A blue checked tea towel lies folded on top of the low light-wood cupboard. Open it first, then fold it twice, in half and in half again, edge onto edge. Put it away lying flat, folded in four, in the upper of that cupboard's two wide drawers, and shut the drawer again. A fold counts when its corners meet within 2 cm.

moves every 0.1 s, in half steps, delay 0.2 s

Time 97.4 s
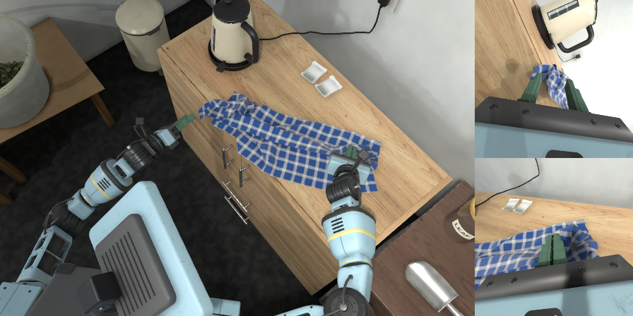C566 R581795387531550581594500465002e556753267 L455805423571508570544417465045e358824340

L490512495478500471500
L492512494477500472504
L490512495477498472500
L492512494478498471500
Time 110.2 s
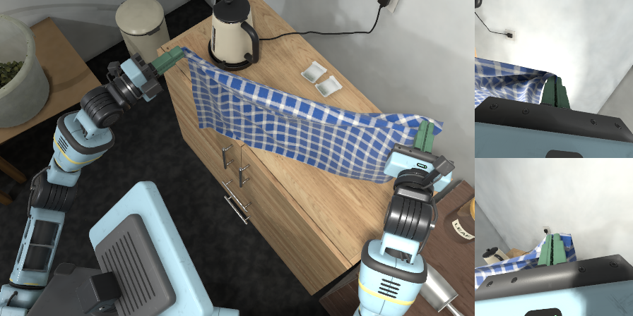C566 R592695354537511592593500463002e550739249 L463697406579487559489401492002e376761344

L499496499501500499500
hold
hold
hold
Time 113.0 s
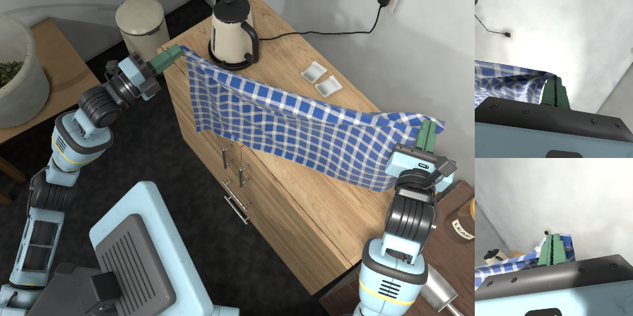C566 R592692354537509592593500463002e551741251 L463694405579486559489401491002e376759343

hold
hold
hold
hold
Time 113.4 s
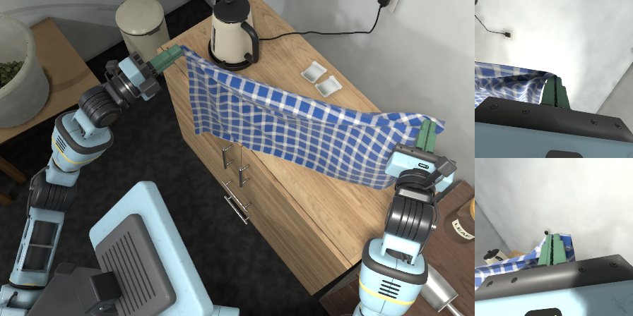C566 R592692354537509592593500463002e551741251 L463694405579486559489401491002e376759343

hold
hold
hold
hold
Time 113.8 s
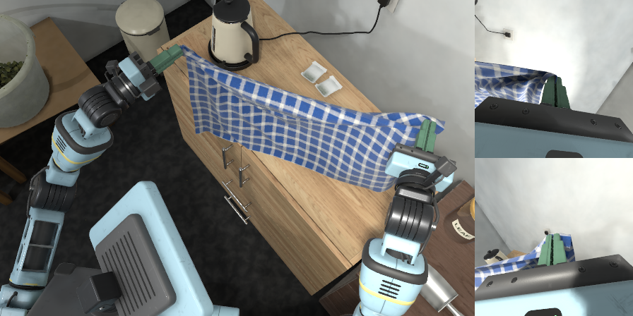C566 R592692354537509592593500463002e551741251 L463694405579486559489401491002e376759343

hold
hold
hold
hold
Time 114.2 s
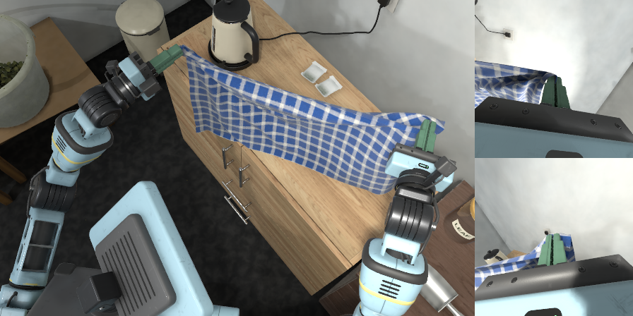C566 R592692354537509592593500463002e551741251 L463694405579486559489401491002e376759343

hold
hold
hold
hold
hold
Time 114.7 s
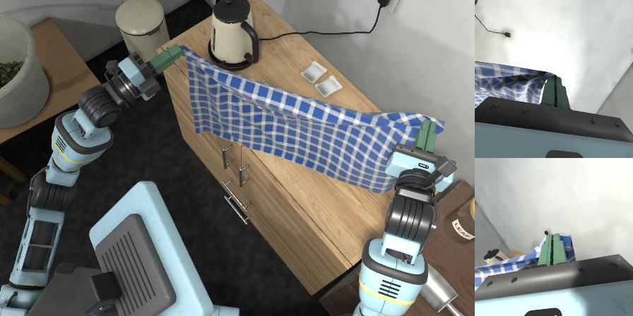C566 R592692354537509592593500463002e551741251 L463694405579486559489401491002e376759343

hold
hold
hold
hold
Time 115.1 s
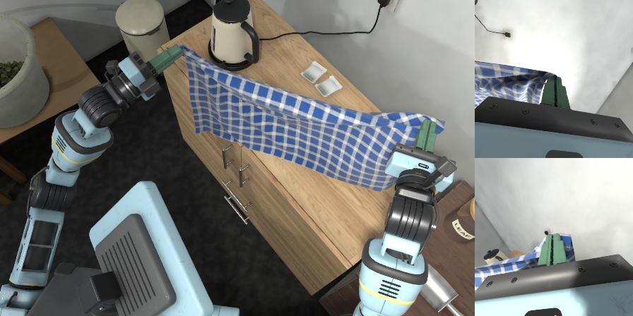C566 R592692354537509592593500463002e551741251 L463694405579486559489401491002e376759343

hold
hold
hold
hold
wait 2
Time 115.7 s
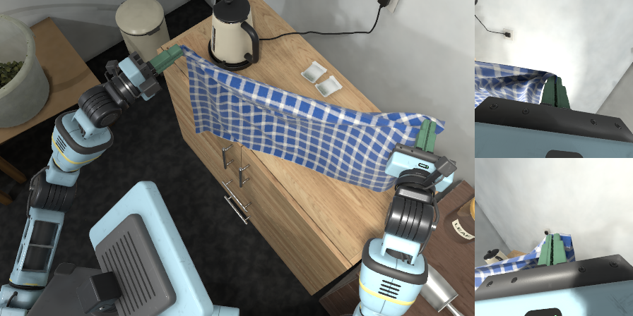C566 R592692354537509592593500463002e551741251 L463694405579486559489401491002e376759343

hold
hold
hold
hold
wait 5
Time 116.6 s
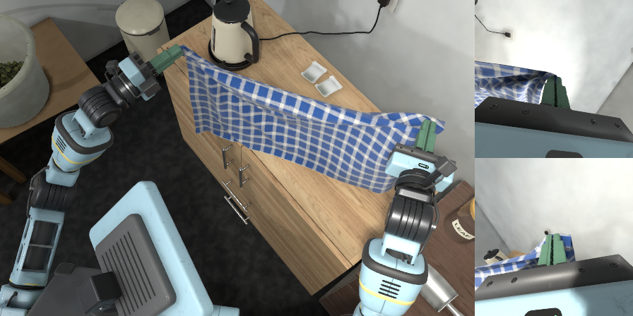C566 R592692354537509592593500463002e551741251 L463694405579486559489401491002e376759343

hold
hold
hold
hold
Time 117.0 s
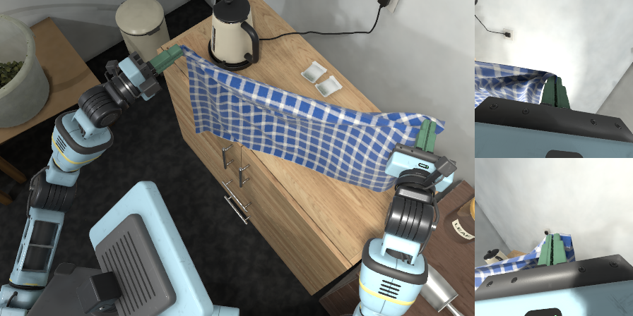C566 R592692354537509592593500463002e551741251 L463694405579486559489401491002e376759343

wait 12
R500512494 L495508489
R500524489499498501500 L491516478500498497500
R499528487 L489520474
R499528487497500500500 L489518474501500499500
R500530489 L488520476501500499500
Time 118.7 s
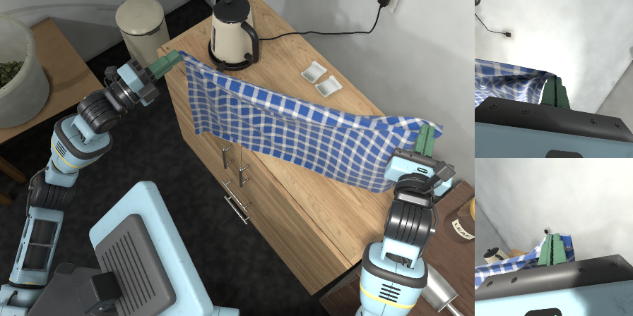C566 R592695352537509593593500463002e553743250 L462696402579485560488401491002e374762345

R500532492 L489522477502500496500
R503534494 L492524480
R503536497499500501500 L493526487
R504534502496500501500 L497528494
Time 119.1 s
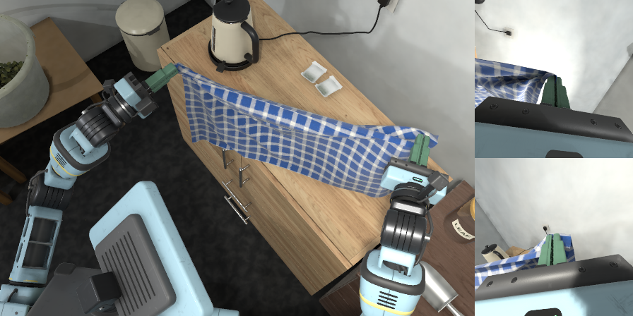C566 R592702350537510592593500463002e556749246 L460702396578483560486401490002e370769347

R504534507 L500530500
R505534511496500501500 L500530506
R507534513 L501530510
R506536519 L504530516
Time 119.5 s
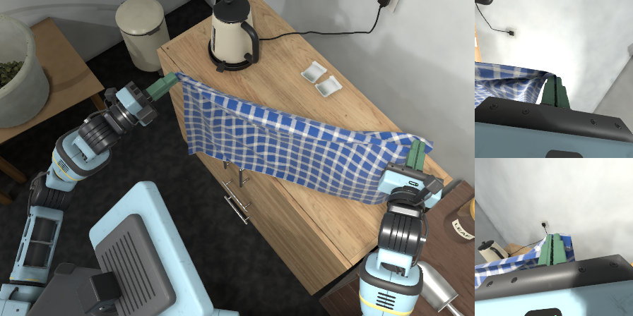C566 R592710351537512592593500463002e558754245 L459708395578483560486401490002e368775348

R511538526500502500500 L508530520500498500500
R515540533500504500500 L511534526
R514542539500504500500 L512534530500498500500
R514542541501504499500 L512534533
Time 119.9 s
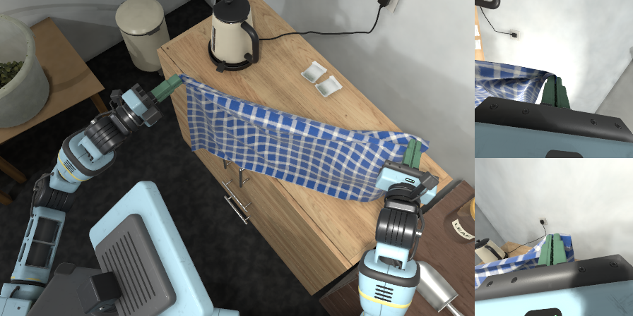C566 R594718356537514592593500462002e559757246 L461715399578483560486401490002e368779349

R516540543501504499500 L512534533500498500500
R516540543501504499500 L512532533500498500500
R514540541501506499500 L513534534499496501500
R514542541501506499500 L512534536
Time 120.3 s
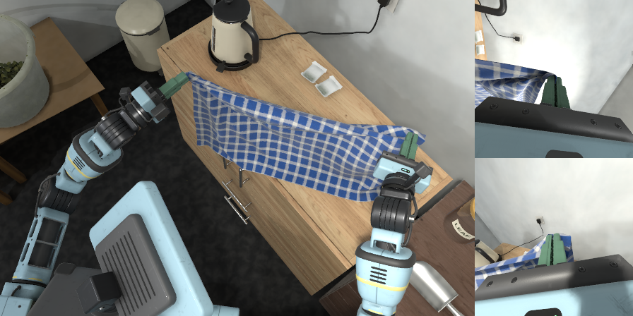C566 R597727365540513591591500459002e559757249 L463722406577483561486401490002e369783349

R516542543501504499500 L513532534
R516540543501504499500 L513532534501498501500
R516540540503506500500 L513534534
R514540541 L512534533499498501500
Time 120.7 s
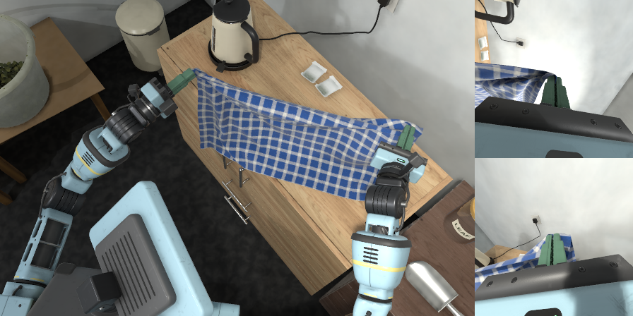C566 R601736374544512589590500456002e559756254 L466729413576484562487401490002e372785348

R516542543501504499500 L512534533
R516542543501506499500 L513534534500498500500
R514542541500506500500 L513534534500498500500
R514540541501506499500 L513534534499498501500
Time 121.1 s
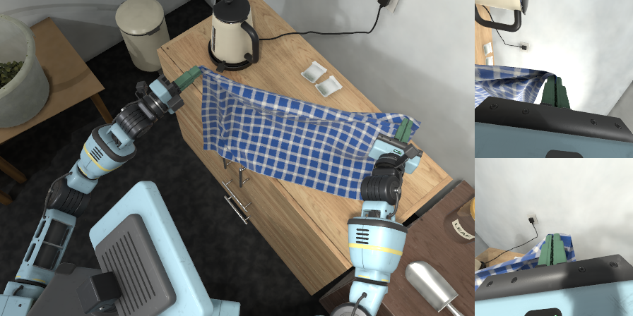C566 R604745383547511588588500453002e557754262 L469737421576485563488401491002e375786348

R514540541 L512532533
R516542543501504499500 L515532533500498500500
R514542541501506499500 L515534533500498500500
R513542537500506500500 L512540530499498501500
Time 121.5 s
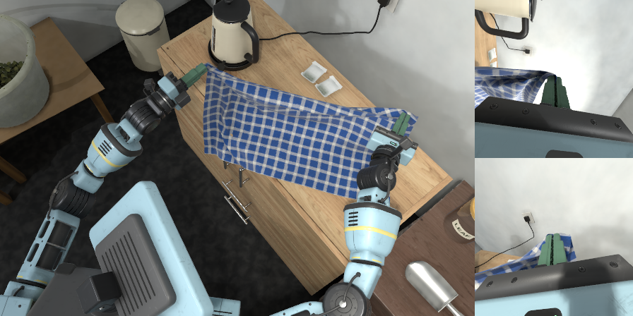C566 R608754392550510586586500450002e556755271 L472744428575485564489401491002e378785347

R512540530500504500500 L508542526497498503500
R508532514499504501500 L504544516497498503500
R503524500496502504500 L501548504497498506500
R499520487493500504500e506500489 L497550494496500504500
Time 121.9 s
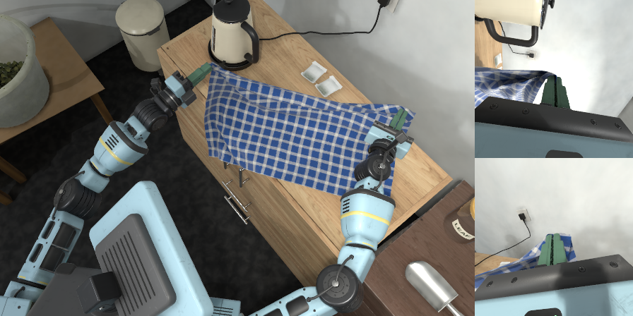C566 R610763400553510584585500447002e553759281 L475753435574487566490401492002e383782345

R495522480491498505500e509500478 L493548487496502504500
R494530470484498509500e507486469 L491548476496502504500
R490534460477496513500 L485546467497504503500
R486534456474494513500 L483542458499504501500
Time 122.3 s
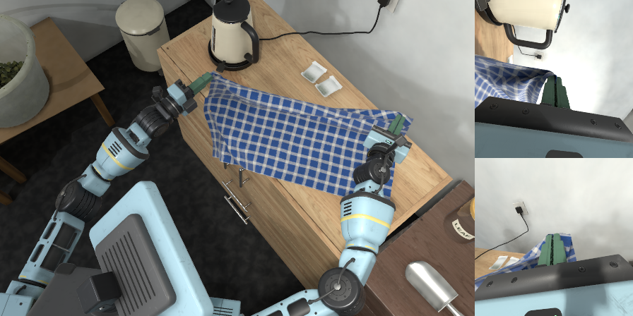C566 R610767398552515584585500447002e554759280 L474762433575491566493400494002e381790346

R484536454474494513500 L482542457497504503500
R484538454474494513500 L483542458498506504500e466560493
R483540453475494515500 L483542458498506504500e468556492
R483538453477494513500 L484544460497504503500e469552488
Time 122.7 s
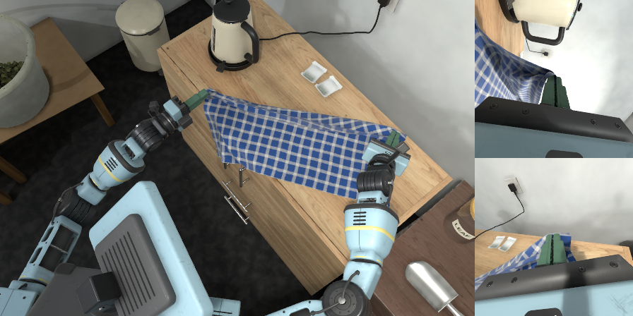C566 R607776388546537581587500451002e556755272 L471773424577494564495400497002e373804346

R484536457478494512500 L483542461499504501500
R486536461483492508500 L484544463499502501500
R487536466489492505500 L487546466
R491534467490494504500 L488544467497500503500
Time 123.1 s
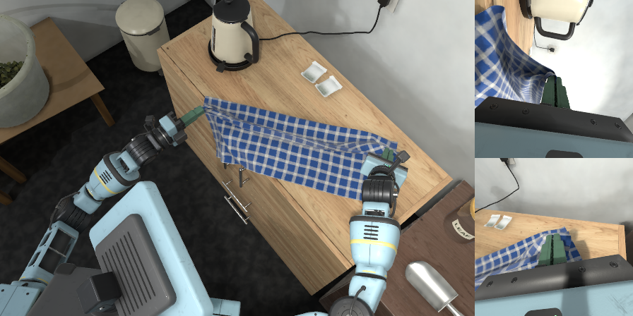C566 R603783379539552576589500455002e558757264 L467781416579496561497400498002e366816343

R491534467490494504500 L487544468
R490534469490494504500 L485546467
R490534469490494504500 L487544468500500503500
R492526474491494503500 L489536474
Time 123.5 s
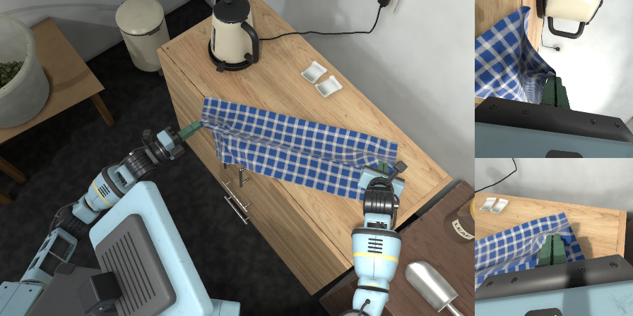C566 R600792371532560573592500460002e561763258 L464792408579498561498400500002e362826339

R495518483 L492526483499500501500
R497510491 L496514490
R502504496 L497504497
hold
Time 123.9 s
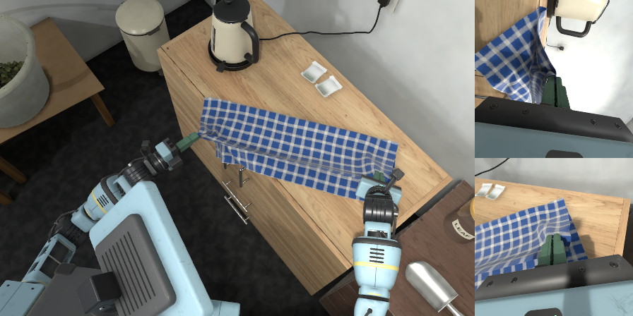C566 R598797366528564571593500463002e562768253 L462799403579499561499400500002e359833334

hold
hold
hold
hold
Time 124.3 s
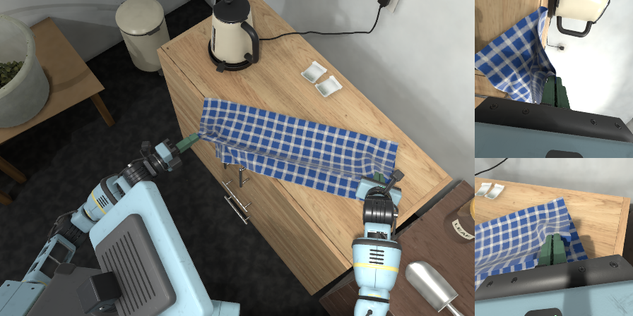C566 R598797366528564571593500463002e562769253 L462799402579499561499400500002e359834334

hold
hold
hold
hold
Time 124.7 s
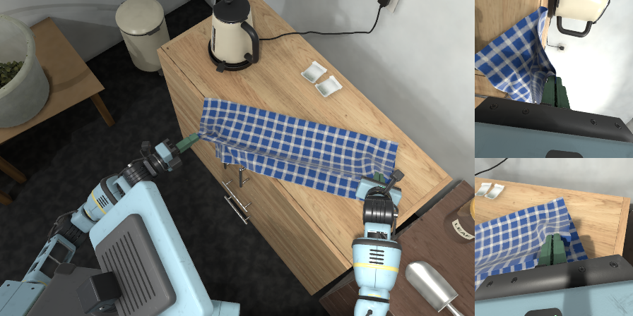C566 R598797366528564571593500463002e562769253 L462799402579499561499400500002e359834334

hold
hold
hold
hold
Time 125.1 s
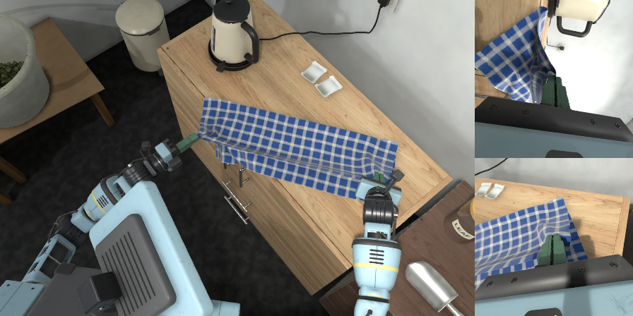C566 R598797366528564571593500463002e562769253 L462799402579499561499400500002e359834334

hold
hold
hold
hold
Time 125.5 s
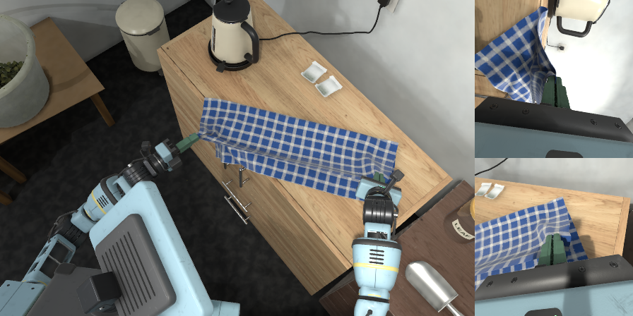C566 R598797366528564571593500463002e562769253 L462799402579499561499400500002e359834334

hold
hold
hold
hold
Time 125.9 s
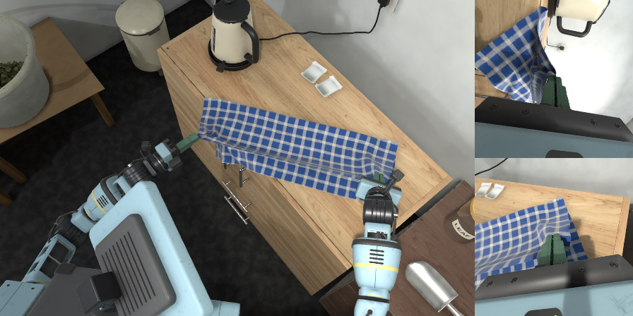C566 R598797366528564571593500463002e562769253 L462799402579499561499400500002e359834334

hold
hold
hold
hold
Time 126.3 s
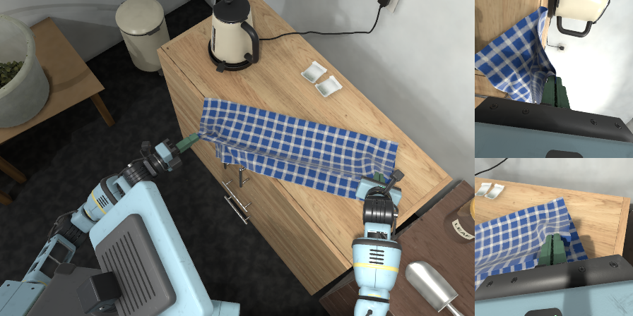C566 R598797366528564571593500463002e562769253 L462799402579499561499400500002e359834334

hold
hold
hold
hold
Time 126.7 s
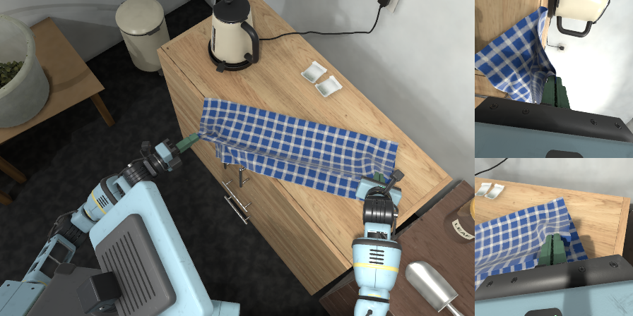C566 R598797366528564571593500463002e562769253 L462799402579499561499400500002e359834334

hold
R502514487499498501500 L500514492499502501500
R502530476497494500500 L502530482500506503500
R502538470499494499500 L502536476501508501500
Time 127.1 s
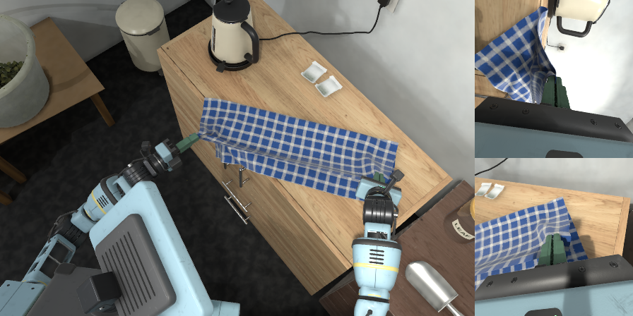C566 R598797366528564571593500463002e562769253 L462800402579499561499400500002e359834334

R502536470500494500500 L502536476500508500500
R501534475500494500500 L502536479500508500500
R501530480 L501532483500508500500
R501526483500498500500 L499530487499506501500
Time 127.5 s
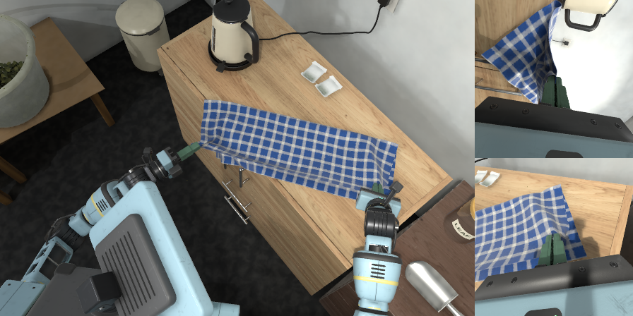C566 R598805360525565572595500468002e564780248 L463807397583500556500400500002e355836332

R500524486500496500500 L499526490499506501500
R502516493 L497516494
R501504499 L499506499
hold
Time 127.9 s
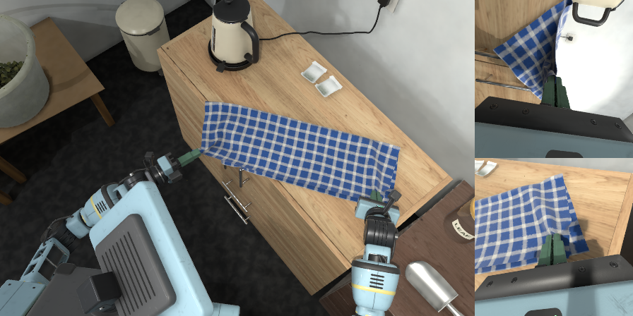C566 R598810357523565573595500470002e564791245 L463813395585500552500400500002e352837331

hold
hold
hold
hold
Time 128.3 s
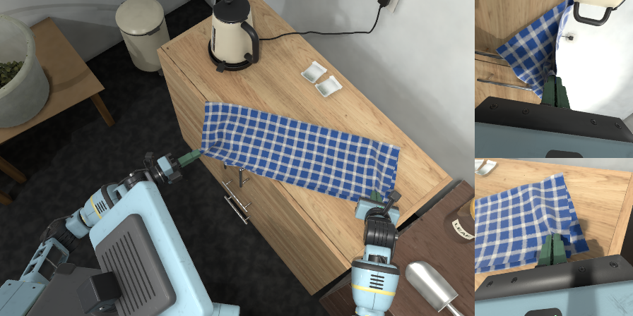C566 R598811356523565573595500470002e564792245 L463813394585501552500400500002e352837331

hold
hold
hold
hold
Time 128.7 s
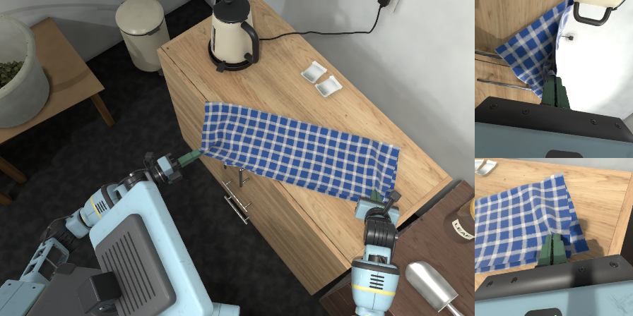C566 R598811357523565573595500470002e564792245 L463813394585500552500400501002e352837331

hold
hold
hold
hold
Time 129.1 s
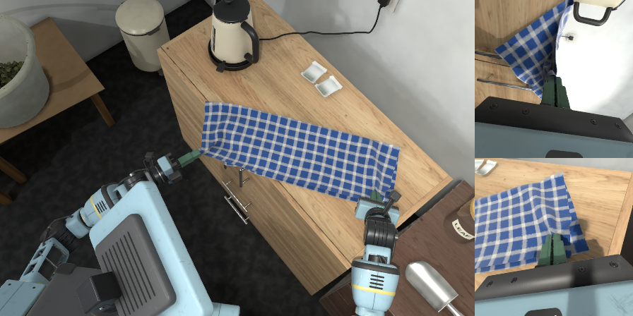C566 R598811357523565573595500470002e564792245 L463813394585500552500400500002e352837331

hold
hold
hold
hold
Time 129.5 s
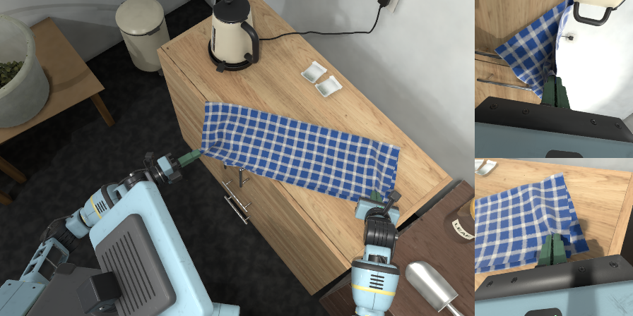C566 R598811357523565573595500470002e564792245 L463813394585500552500400500002e352837331

hold
hold
hold
hold
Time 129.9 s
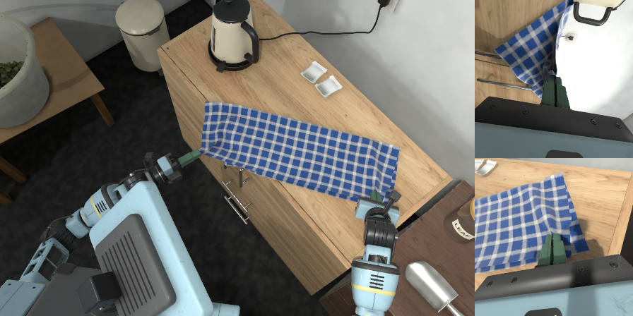C566 R598811357523565573595500470002e564792245 L463813394585500552500400500002e352837331

hold
hold
hold
hold
